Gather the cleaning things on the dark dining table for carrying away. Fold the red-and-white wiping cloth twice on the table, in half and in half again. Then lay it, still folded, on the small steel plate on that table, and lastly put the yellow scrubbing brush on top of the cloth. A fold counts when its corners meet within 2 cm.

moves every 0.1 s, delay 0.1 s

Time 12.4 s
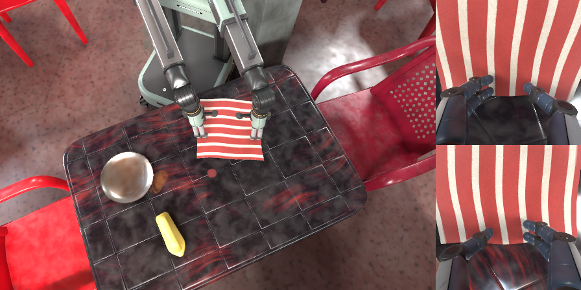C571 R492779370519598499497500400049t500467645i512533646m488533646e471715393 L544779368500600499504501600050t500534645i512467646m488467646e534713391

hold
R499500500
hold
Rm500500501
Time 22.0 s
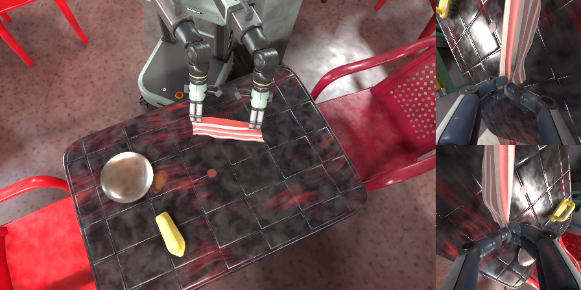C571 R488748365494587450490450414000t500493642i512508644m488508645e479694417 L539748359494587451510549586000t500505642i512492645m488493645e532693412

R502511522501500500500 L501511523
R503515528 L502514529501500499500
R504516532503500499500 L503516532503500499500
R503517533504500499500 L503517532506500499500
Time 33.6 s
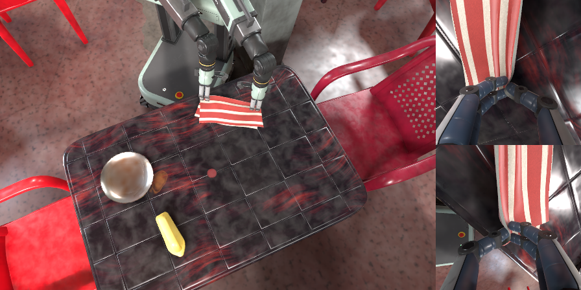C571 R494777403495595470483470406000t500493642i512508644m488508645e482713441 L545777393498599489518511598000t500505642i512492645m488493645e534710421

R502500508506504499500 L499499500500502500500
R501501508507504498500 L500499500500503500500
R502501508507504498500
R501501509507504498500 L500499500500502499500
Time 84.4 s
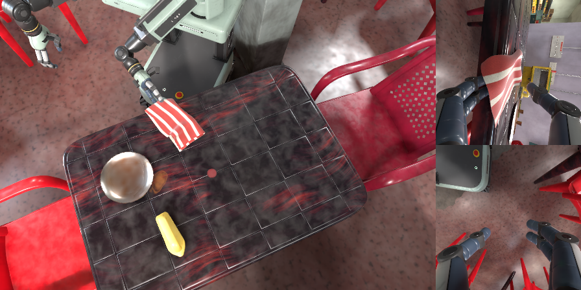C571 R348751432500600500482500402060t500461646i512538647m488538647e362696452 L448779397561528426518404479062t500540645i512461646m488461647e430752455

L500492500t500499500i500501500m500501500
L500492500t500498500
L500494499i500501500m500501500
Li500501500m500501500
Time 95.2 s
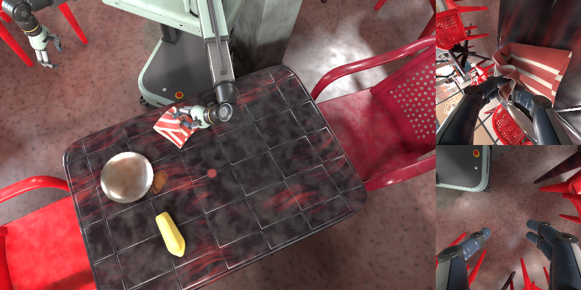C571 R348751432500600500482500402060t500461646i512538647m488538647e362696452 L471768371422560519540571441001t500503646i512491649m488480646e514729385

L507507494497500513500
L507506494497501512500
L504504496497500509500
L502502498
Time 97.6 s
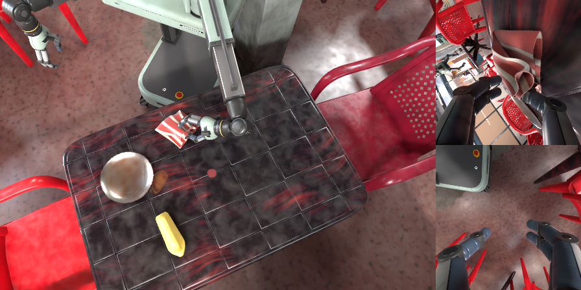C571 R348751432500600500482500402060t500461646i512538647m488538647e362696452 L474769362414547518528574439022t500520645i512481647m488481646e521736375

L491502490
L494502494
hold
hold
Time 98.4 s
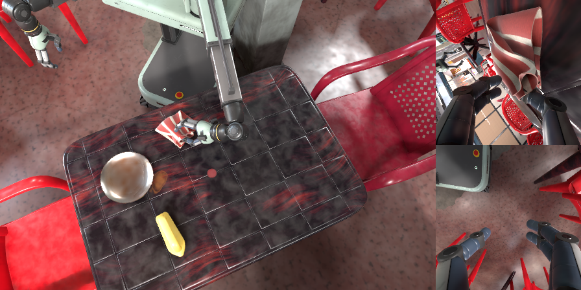C571 R348751432500600500482500402060t500461646i512538647m488538647e362696452 L471770359414547518528574439022t500520645i512481647m488481646e519737373

L500490500
L499487500
L499487501
hold
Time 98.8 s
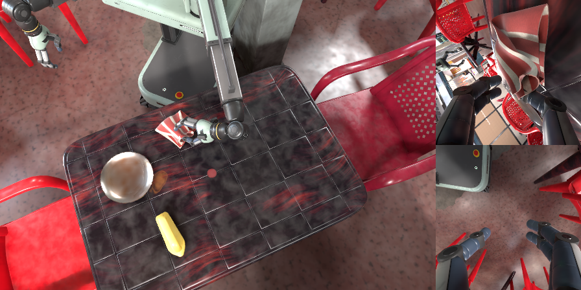C571 R348751432500600500482500402060t500461646i512538647m488538647e362696452 L471767359414547518528574439022t500520645i512481647m488481646e519735373

L500495500
hold
hold
hold
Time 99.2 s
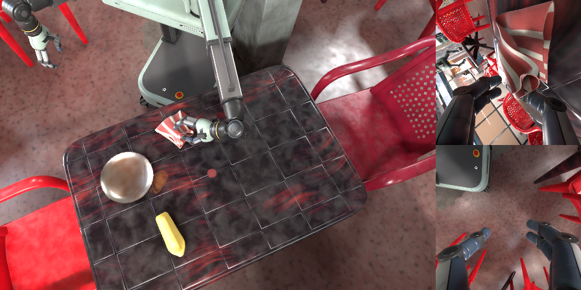C571 R348751432500600500482500402060t500461646i512538647m488538647e362696452 L471765359414547518528574439022t500520645i512481647m488481646e519733373

hold
hold
hold
hold
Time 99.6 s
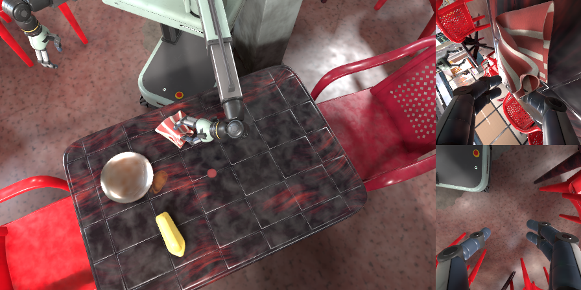C571 R348751432500600500482500402060t500461646i512538647m488538647e362696452 L471765359414547518528574439022t500520645i512481647m488481646e519733373

hold
hold
L501503499
L501506499499500499500
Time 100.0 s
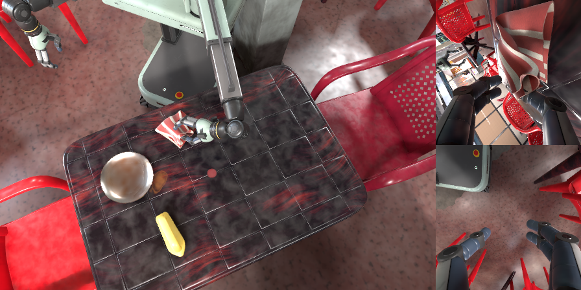C571 R348751432500600500482500402060t500461646i512538647m488538647e362696452 L471766359414547518528574439022t500520645i512481647m488481646e519733373

L501509499499499497500
L501509500499498495500
L501508503500498492500
L502507506501497490500
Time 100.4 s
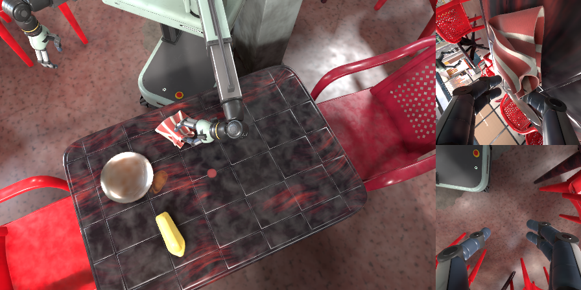C571 R348751432500600500482500402060t500461646i512538647m488538647e362696452 L472769359415551516532572438022t500520645i512481647m488481646e519734373

L503507508502497487500
L504507509502497485500
L504507509502497484500
L503507508502497485500
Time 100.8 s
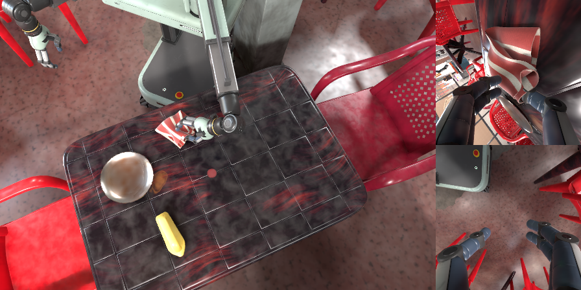C571 R348751432500600500482500402060t500461646i512538647m488538647e362696452 L473773362426566514548566442022t500520645i512481647m488481646e514730378

L502505505502499490500
L501502502501500495500
hold
hold
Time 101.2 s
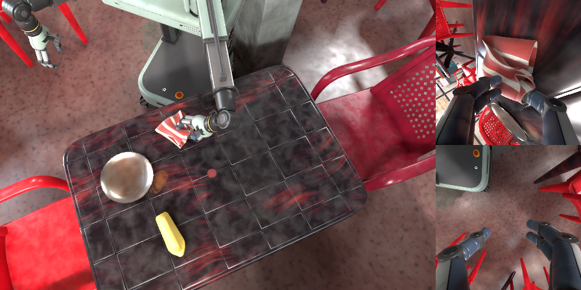C571 R348751432500600500482500402060t500461646i512538647m488538647e362696452 L474774363432572514554562443022t500520645i512481647m488481646e512728379

L499500501501499499500t500503500i500497500m500497501
L499501502502499497500t500505500i500495500m500495501
L500501504503499496500
L502501505504500496500t500505500i500495500m500495500
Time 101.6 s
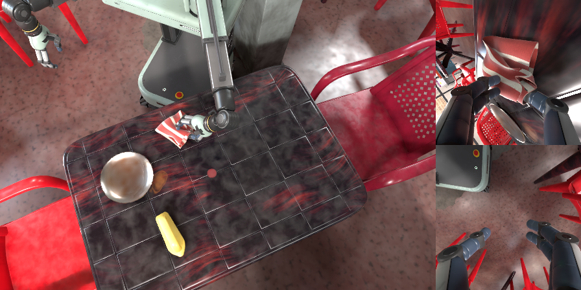C571 R348751432500600500482500402060t500461646i512538647m488538647e362696452 L474775364434573515556562445028t500523645i512478647m488478647e511728379

L503499506504500497500t500503500
L504499506504500497500
L505498507504500497500
L505499507
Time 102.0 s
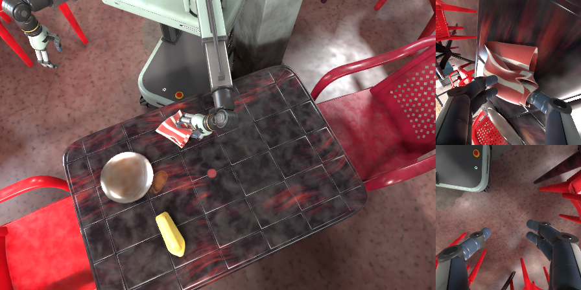C571 R348751432500600500482500402060t500461646i512538647m488538647e362696452 L476775366437575519559562448036t500527645i512474647m488474647e510727380

hold
L502499502501500499500
hold
L500499500
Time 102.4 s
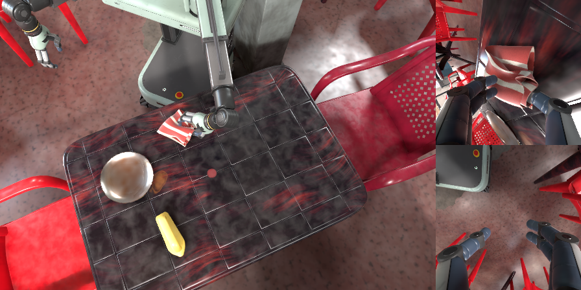C571 R348751432500600500482500402060t500461646i512538647m488538647e362696452 L477775368438576520560562450036t500527645i512474647m488474647e511726380

hold
R501499499t500506500i500494500m500494500
R509500493501503499500t500512500i500488500m500488500
R520500486502506497500t500512500i500488500m500488500
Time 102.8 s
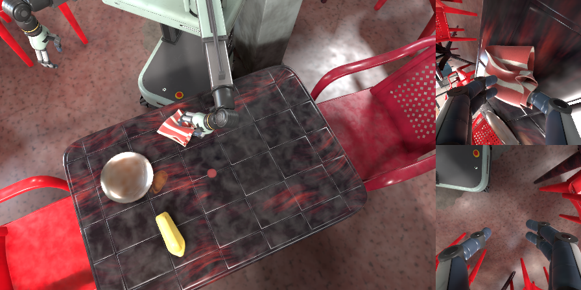C571 R349751431501600500481500402050t500466646i512533647m488533647e362696451 L477775368438576520560562450036t500527645i512474647m488474647e511726380

R533501477503510495500t500513500i500487500m500487500
R542501470503513494500t500513500i500487500m500487500
R547501466504515493500t500504499i500497499m500497499
R548501465504515492500t500511496i500491497m500491497
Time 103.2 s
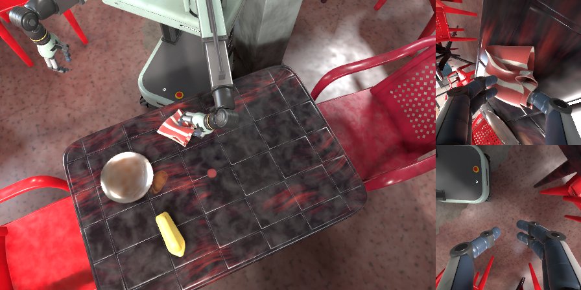C571 R363752421508600503466506406022t500481646i512520647m488520647e370696441 L477775368438576520560562450036t500527645i512474647m488474647e511726380

R548501465504515492500t500504499i500497499m500497499
R548501465503515493500t500511497i500491498m500491498
R549500466503515493500t500515494i500488496m500488496
R548501466504515492500t500499501i500501501m500501501
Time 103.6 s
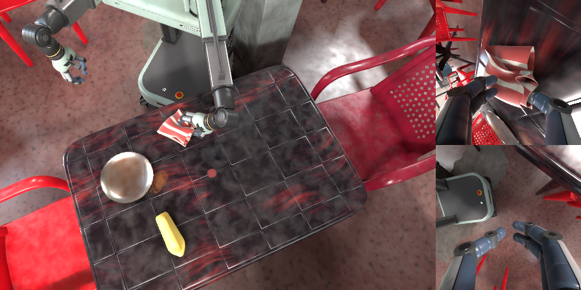C571 R379752410516599506452513413007t500489643i512513645m488513645e376697431 L477775368438576520560562450036t500527645i512474647m488474647e511726380

R548501466504515492500t500491504i500504503m500505503
R548501466504515492500i500506503m500506503
R548501466503515493500
R548501466503515493500
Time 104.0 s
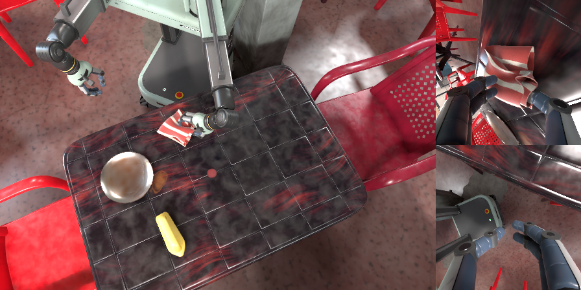C571 R399753396528596507436524427014t500484646i512515646m488515646e388698416 L477775368438576520560562450036t500527645i512474647m488474647e511726380

R548501466503515492500
R548501466504515492500
R548501466504515492500
R548501466503515493500
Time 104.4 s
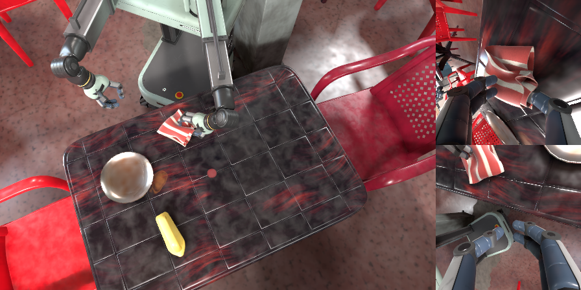C571 R417754383537593506426533441015t500484646i512515646m488515646e398700404 L477775368438576520560562450036t500527645i512474647m488474647e511726380

R548501466503515493500
R547501467503515492500
R542502471503515492500
R537503476503514493500
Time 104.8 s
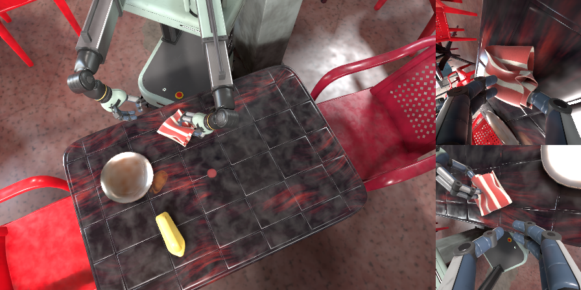C571 R433754372545589503421542456015t500484646i512515646m488515646e406702397 L477775368438576520560562450036t500527645i512474647m488474647e511726380

R536505480503512494500
R537509482502510495500
R539512484502509496500
R539514485502509495500
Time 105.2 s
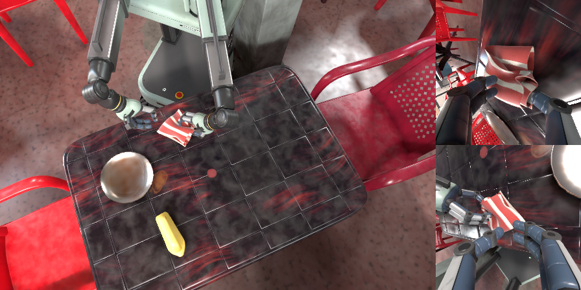C571 R449758364552585499418549471015t500484646i512515646m488515646e417707390 L477775368438576520560562450036t500527645i512474647m488474647e511726380

R539515487502510495500
R538516487502511495500
R536516489502510495500
R531516490502509496500
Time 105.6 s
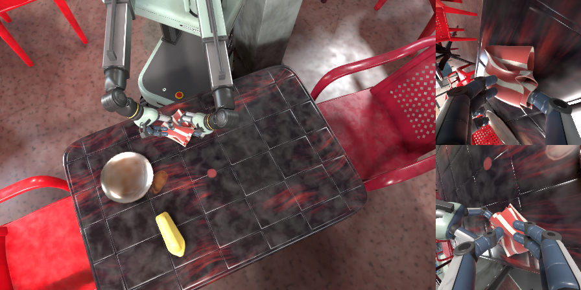C571 R463764359556582494418555483015t500484646i512515646m488515646e427714387 L477775368438576520560562450036t500527645i512474647m488474647e511726380

R525517493501506497500
R519516495
R514515497
R509512498
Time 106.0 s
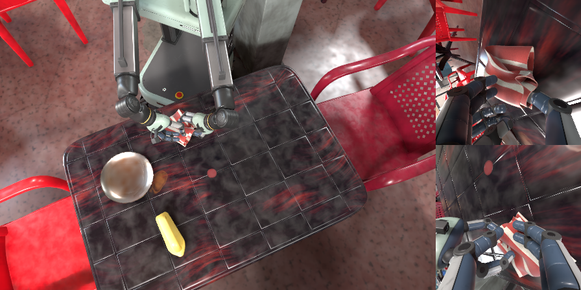C571 R471769356558581492419557488015t500484646i512515646m488515646e432719386 L477775368438576520560562450036t500527645i512474647m488474647e511726380

R504507499
R501503500
hold
hold
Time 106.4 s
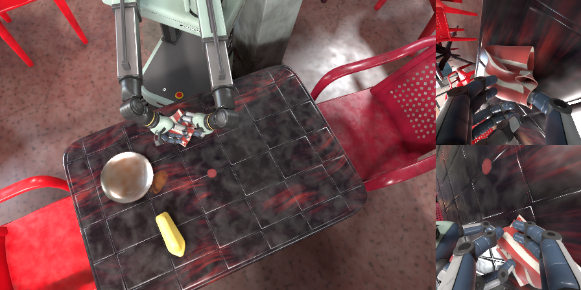C571 R473772356558581492419557488015t500484646i512515646m488515646e434722386 L477775368438576520560562450036t500527645i512474647m488474647e511726380

hold
hold
hold
hold
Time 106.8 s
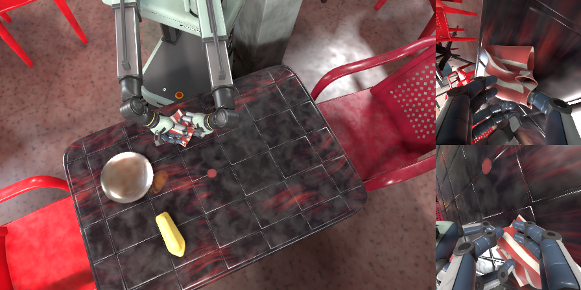C571 R473772356558581492419557488015t500484646i512515646m488515646e434722386 L477775368438576520560562450036t500527645i512474647m488474647e511726380

R499498501
hold
hold
hold
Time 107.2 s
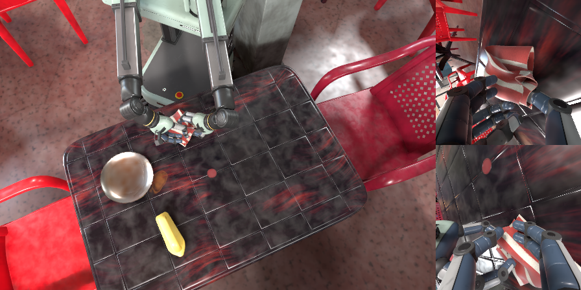C571 R473772356558581492419557488015t500484646i512515646m488515646e434721386 L477775368438576520560562450036t500527645i512474647m488474647e511726380

R500500500
R500502500
R500504500501500500500
R500505500
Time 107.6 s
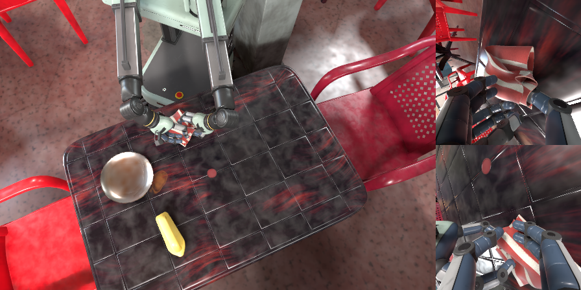C571 R473773356558581492419557488015t500484646i512515646m488515646e434722386 L477775368438576520560562450036t500527645i512474647m488474647e511726380

R500506500
R500505501
R500504501
R499503501
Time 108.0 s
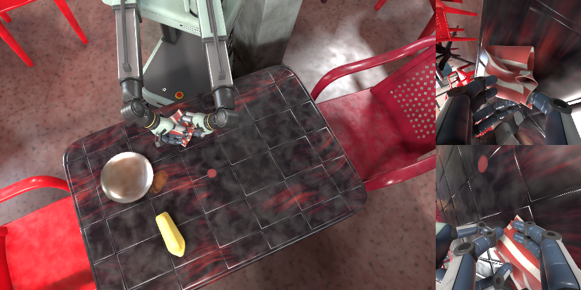C571 R473775356558581493419557488015t500484646i512515646m488515646e434724385 L477775368438576520560562450036t500527645i512474647m488474647e511726380

R499502500
R499501500
hold
R500500500
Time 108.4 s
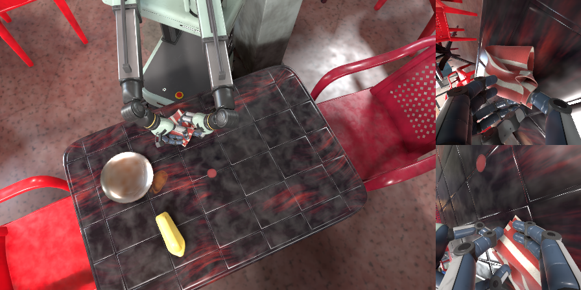C571 R473776356558581493419557488015t500484646i512515646m488515646e434725385 L477775368438576520560562450036t500527645i512474647m488474647e511726380

hold
hold
hold
R499501501
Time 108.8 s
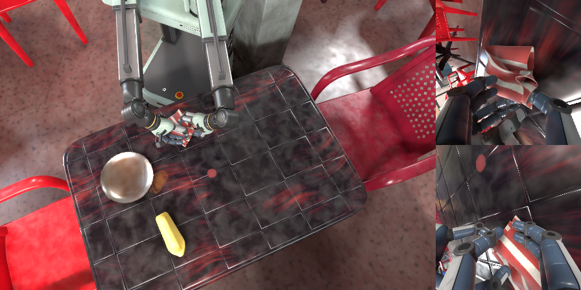C571 R473776356558581493419557488015t500484646i512515646m488515646e434725385 L477775368438576520560562450036t500527645i512474647m488474647e511726380

R499502501
L499497501
L499496502
L500494503
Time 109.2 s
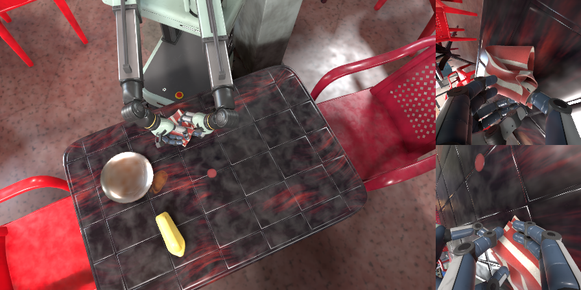C571 R473777356558581493419557488014t500484646i512515646m488514646e434726385 L477774368438576520560562450036t500527645i512474647m488474647e511726380

L500493505
Rm500502501 L502492508
L502493510
L503495511
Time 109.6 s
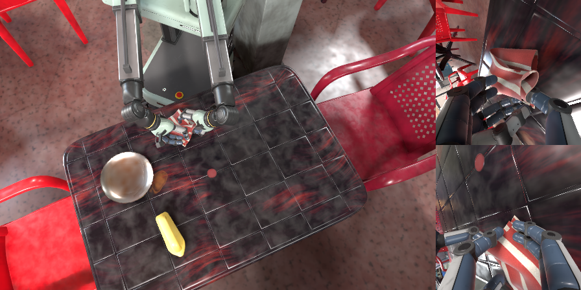C571 R473777356558581493419557488014t500484646i512515646m488515646e434726385 L477772370438576520560562450036t500527645i512474647m488474647e511724383

L504497511
L505499511
Rm500503501 L505500510
hold
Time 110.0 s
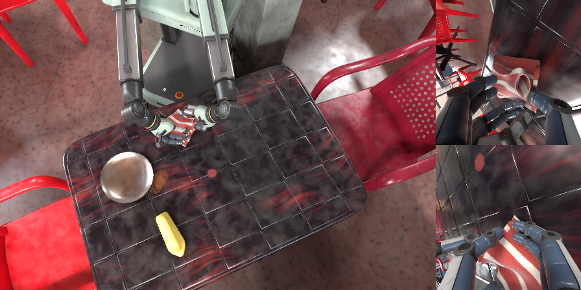C571 R473777356558581493419557488014t500484646i512515646m488515646e434726385 L479772374438576520560562450036t500527645i512474647m488474647e512723386

hold
hold
L501502501
L502504500
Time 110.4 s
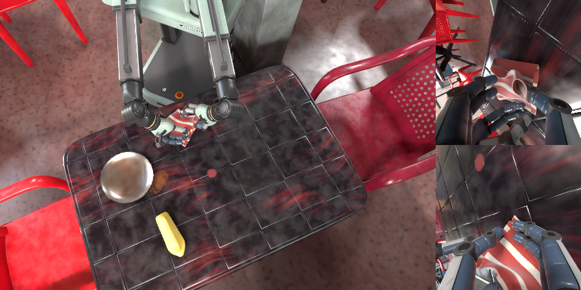C571 R473777356558581493419557488014t500484646i512515646m488515646e434726385 L479772375438576520560562450036t500527645i512474647m488474647e513724387

Rm500504501 L505504499
L507503497
L509502496
L511501494
